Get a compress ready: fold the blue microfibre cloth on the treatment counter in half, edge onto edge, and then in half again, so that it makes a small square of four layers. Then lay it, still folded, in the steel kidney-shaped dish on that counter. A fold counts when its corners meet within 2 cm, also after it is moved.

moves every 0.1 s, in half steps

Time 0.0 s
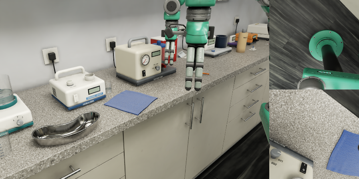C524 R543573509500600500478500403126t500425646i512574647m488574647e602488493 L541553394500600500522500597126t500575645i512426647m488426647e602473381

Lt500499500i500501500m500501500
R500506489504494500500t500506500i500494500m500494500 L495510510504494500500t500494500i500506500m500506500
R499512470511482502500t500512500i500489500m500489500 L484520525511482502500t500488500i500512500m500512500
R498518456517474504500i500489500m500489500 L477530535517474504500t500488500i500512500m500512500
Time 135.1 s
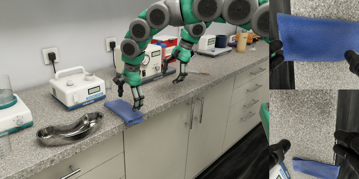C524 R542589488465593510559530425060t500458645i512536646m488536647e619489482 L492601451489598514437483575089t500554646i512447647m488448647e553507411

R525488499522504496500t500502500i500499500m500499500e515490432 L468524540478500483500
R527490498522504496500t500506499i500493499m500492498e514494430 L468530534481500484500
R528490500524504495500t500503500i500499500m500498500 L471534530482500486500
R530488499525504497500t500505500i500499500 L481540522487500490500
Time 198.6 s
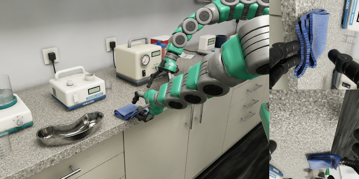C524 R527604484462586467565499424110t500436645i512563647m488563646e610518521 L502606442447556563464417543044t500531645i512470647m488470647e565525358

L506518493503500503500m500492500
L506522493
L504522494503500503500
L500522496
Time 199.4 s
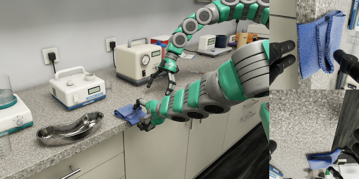C524 R527604484462586467565499424110t500436645i512563647m488563646e610518521 L503614441446553565465415541055t500537645i512465646m488465646e562536353

L498512505
L499508503
hold
hold
hold
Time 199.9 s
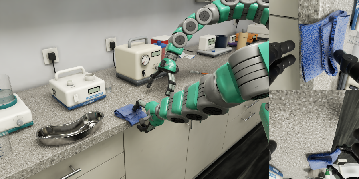C524 R527604484462586467565499424110t500436645i512563647m488563646e610518521 L503616441446554565465416541055t500537645i512465646m488465646e561537353

L498496505501498502500
L493494509
L493492509
L494492507
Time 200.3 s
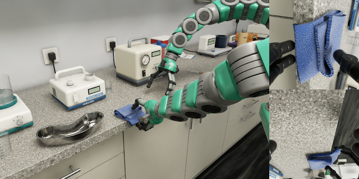C524 R527604484462586467565500424110t500436645i512563647m488563646e610518521 L502614443445553564466415540055t500537645i512465646m488465646e561536355

L495496504
hold
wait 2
L501498497t500495500i500505500m500505500
L503496497500502500500t500489500i500511500m500511500
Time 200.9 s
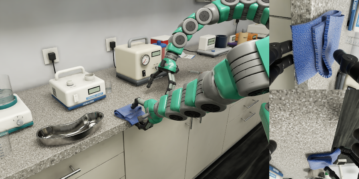C524 R527604484462586467565499424110t500436645i512563647m488563646e610518521 L501614443445553564466415540054t500536645i512465646m488465646e561536355

L502492495t500488500i500512500m500512500
L503492497t500498500i500502500m500502500
L503490497t500491498i500507499m500507499
L503490497t500496500i500503500m500503500
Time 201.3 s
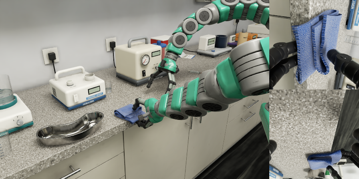C524 R527604484462586467565499424110t500436645i512563647m488563646e610518521 L502613442445553565466415541036t500527645i512474646m488474646e562535354

L503490497t500492499i500506499m500506499
L503490497t500501501i500501500m500501500
L501490497t500496499i500504499m500504499
L501492497t500502501i500500501m500500501
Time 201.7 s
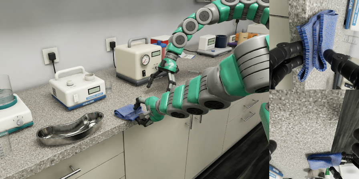C524 R527604484462586467565499424110t500436645i512563647m488563646e610518521 L503611442445553565466415541026t500522645i512479646m488478646e563533353

L502494499
L500494500
Li500499500
hold
